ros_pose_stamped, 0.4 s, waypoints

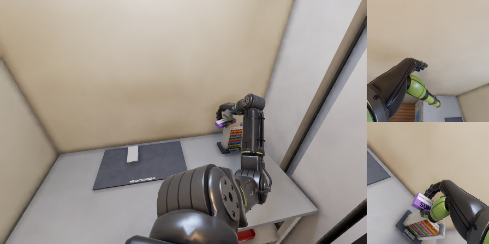R -33 -783 1009, 6 -24 -97, 60 -76 23, 34, tips 15 19 124, 25 67 125, 8 68 125, -10 43 56, -22 42 51. L 432 44 1546, 43 -68 -59, -80 -59 10, 96, tips 15 12 123, 21 -106 124, 4 -106 125, -13 -107 122, -28 -104 102. Base. Head -79 33. Camera 36 -90 1448, 16 -82 -55, -98 -19 0
right_pose: {position: {x: -0.0329, y: -0.7832, z: 1.0094}, orientation: {x: 0.939, y: 0.320, z: -0.008, w: 0.124}}
right_gripper: {position: 0.0337}
right_thumb: {thumb_x: 0.0153, thumb_y: 0.0189, thumb_z: 0.1244}
right_index: {index_x: 0.0249, index_y: 0.0674, index_z: 0.1254}
right_middle: {middle_x: 0.0078, middle_y: 0.0678, middle_z: 0.1253}
right_ring: {ring_x: -0.0101, ring_y: 0.0432, ring_z: 0.0557}
right_little: {little_x: -0.0218, little_y: 0.0417, little_z: 0.0513}
left_pose: {position: {x: 0.4320, y: 0.0438, z: 1.5463}, orientation: {x: 0.805, y: -0.383, z: 0.383, w: 0.242}}
left_gripper: {position: 0.0960}
left_thumb: {thumb_x: 0.0150, thumb_y: 0.0120, thumb_z: 0.1231}
left_index: {index_x: 0.0211, index_y: -0.1057, index_z: 0.1242}
left_middle: {middle_x: 0.0040, middle_y: -0.1062, middle_z: 0.1253}
left_ring: {ring_x: -0.0126, ring_y: -0.1069, ring_z: 0.1215}
left_little: {little_x: -0.0281, little_y: -0.1044, little_z: 0.1022}
base: {forward: 0.0000, left: 0.0000, turn_left: 0.000}
head: {pan: -1.379, tilt: 0.583}

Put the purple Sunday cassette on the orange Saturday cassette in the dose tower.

right_pose: {position: {x: -0.0908, y: -0.8224, z: 1.0019}, orientation: {x: 0.977, y: 0.202, z: 0.013, w: 0.061}}
right_gripper: {position: 0.0188}
right_thumb: {thumb_x: 0.0198, thumb_y: 0.0579, thumb_z: 0.1103}
right_index: {index_x: 0.0217, index_y: 0.0486, index_z: 0.1194}
right_middle: {middle_x: 0.0059, middle_y: 0.0487, middle_z: 0.1173}
right_ring: {ring_x: -0.0102, ring_y: 0.0435, ring_z: 0.0554}
right_little: {little_x: -0.0211, little_y: 0.0408, little_z: 0.0520}
left_pose: {position: {x: 0.4317, y: 0.0439, z: 1.5464}, orientation: {x: 0.805, y: -0.383, z: 0.383, w: 0.242}}
base: {forward: -0.0001, left: 0.0001, turn_left: 0.000}
head: {pan: -1.378, tilt: 0.583}
